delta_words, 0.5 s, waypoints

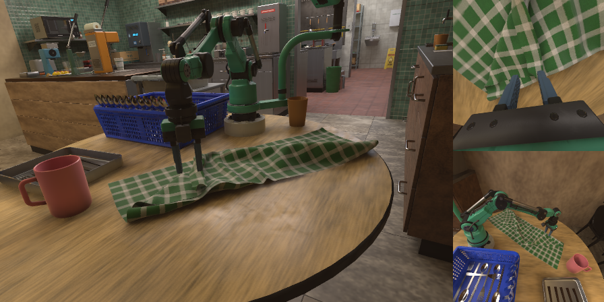R -90 209 476, 0 100 0, 99 0 11, 28. Camera 278, -3 36 93, 100 8 0

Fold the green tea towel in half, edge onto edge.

R right 6 down 52 near 7 ccw 7 open 1
